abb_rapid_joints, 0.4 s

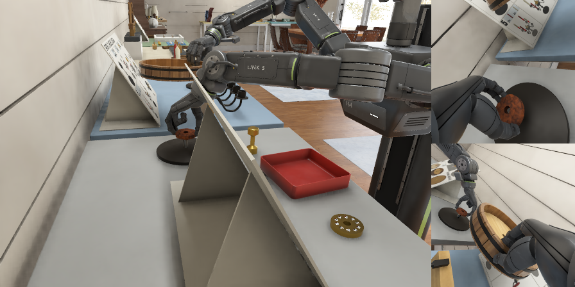R joints -19 136 -1 95 31 35 87, 562 -313 181, 33 29 -90, 67 60 43, 4, tips 14 31 104, 18 48 106, 4 48 105, -11 48 101, -23 55 91. L joints 102 16 -103 69 88 -52 28, 655 -3 63, 1 0 -100, -87 50 -1, 48, tips 13 -9 105, 20 -70 105, 5 -70 105, -8 -36 47, -18 -36 42. Torso joints 537. Base. Camera 758 753 366, -22 -89 -41, -97 23 1
T_ROB_R: MoveAbsJ [-18.6,136.3,-1.4,95.4,30.8,35.0,86.9], vmax, fine, tool0;
T_ROB_R: g_MoveTo 4.3;
T_ROB_R: Set_thumb [13.5,30.8,103.6];
T_ROB_R: Set_index [18.1,47.9,105.7];
T_ROB_R: Set_middle [3.8,47.5,104.9];
T_ROB_R: Set_ring [-10.7,47.9,101.3];
T_ROB_R: Set_little [-23.1,55.4,91.1];
T_ROB_L: MoveAbsJ [102.3,15.7,-102.6,68.5,87.8,-51.5,27.6], vmax, fine, tool0;
T_ROB_L: g_MoveTo 48.0;
T_ROB_L: Set_thumb [13.0,-9.4,104.7];
T_ROB_L: Set_index [20.3,-70.3,105.4];
T_ROB_L: Set_middle [5.2,-69.8,105.3];
T_ROB_L: Set_ring [-8.1,-35.6,47.1];
T_ROB_L: Set_little [-18.3,-35.7,42.4];
Set_torso [536.6];
Set_base [0.0,0.0,0.0];

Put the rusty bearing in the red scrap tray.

T_ROB_R: MoveAbsJ [-18.2,135.4,-1.2,95.8,30.9,34.5,86.2], vmax, fine, tool0;
T_ROB_R: g_MoveTo 0.0;
T_ROB_R: Set_thumb [18.2,75.8,67.6];
T_ROB_R: Set_index [13.7,13.0,80.8];
T_ROB_R: Set_middle [4.1,37.5,99.8];
T_ROB_R: Set_ring [-9.5,38.8,96.6];
T_ROB_R: Set_little [-23.7,54.0,90.9];
T_ROB_L: MoveAbsJ [103.5,15.7,-102.8,68.5,89.1,-52.1,27.1], vmax, fine, tool0;
T_ROB_L: g_MoveTo 33.5;
T_ROB_L: Set_thumb [14.6,-32.5,100.6];
T_ROB_L: Set_index [19.0,-57.8,104.3];
T_ROB_L: Set_middle [5.2,-57.5,103.0];
T_ROB_L: Set_ring [-8.2,-35.8,47.0];
T_ROB_L: Set_little [-18.1,-35.7,42.4];
Set_torso [537.7];
Set_base [-0.1,-0.1,0.0];
